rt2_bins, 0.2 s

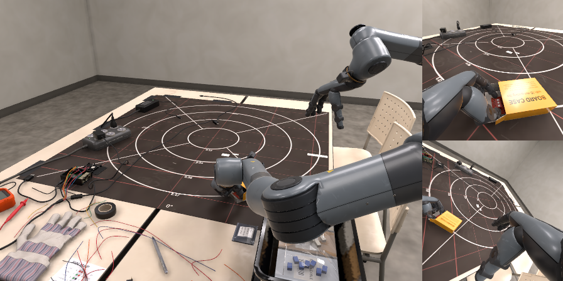R 506 88 275, 0 0 -100, 100 0 0, 96, tips 17 -13 122, 29 106 124, 6 107 125, -18 107 121. L 614 322 16, 3 -55 -83, -97 -22 11, 11, tips 17 -27 123, 25 -65 125, 6 -44 71, -13 -40 63. Camera -150 796 619, 81 -41 -42, -45 -89 0

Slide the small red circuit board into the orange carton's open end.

0 128 128 128 128 128 128 0 128 128 128 128 128 128 128 128 128 128 128 128 128 129 129 128 128 128 220 128 129 128 128 127 128 128 128 129 128 128 129
